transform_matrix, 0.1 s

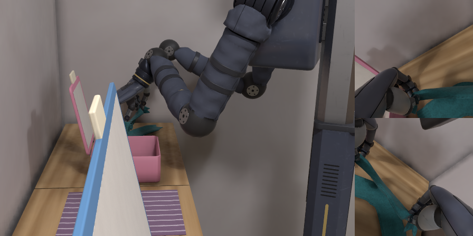R 540 -124 88, -1 0 -100, 92 39 -1, 0, tips 13 38 125, 17 51 126, 4 51 125, -12 47 122, -27 49 109. L 506 70 87, 0 0 -100, -80 -60 0, 0, tips 16 -43 122, 21 -57 125, 5 -55 124, -12 -53 122, -27 -55 109. Base. Camera -138 1306 510, 34 -90 -28, -94 -35 1
right matrix: -0.390 0.921 -0.007 0.540 0.921 0.390 0.003 -0.124 0.005 -0.005 -1.000 0.088; gripper: 0.000; thumb: 0.013 0.038 0.125; index: 0.017 0.051 0.126; middle: 0.004 0.051 0.125; ring: -0.012 0.047 0.122; little: -0.027 0.049 0.109
left matrix: 0.603 -0.797 -0.002 0.506 -0.797 -0.603 0.004 0.070 -0.004 -0.001 -1.000 0.087; gripper: 0.000; thumb: 0.016 -0.043 0.122; index: 0.021 -0.057 0.125; middle: 0.005 -0.055 0.124; ring: -0.012 -0.053 0.122; little: -0.027 -0.055 0.109
base: 0.000 0.000 0.000

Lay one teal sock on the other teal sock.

right matrix: -0.390 0.921 -0.007 0.540 0.921 0.390 0.003 -0.124 0.005 -0.006 -1.000 0.087; thumb: 0.018 0.065 0.114; index: 0.020 0.035 0.119; middle: 0.005 0.044 0.122
left matrix: 0.603 -0.798 -0.002 0.506 -0.798 -0.603 0.003 0.070 -0.004 0.000 -1.000 0.085; gripper: 0.001; thumb: 0.017 -0.056 0.116; index: 0.020 -0.046 0.121; middle: 0.004 -0.053 0.122
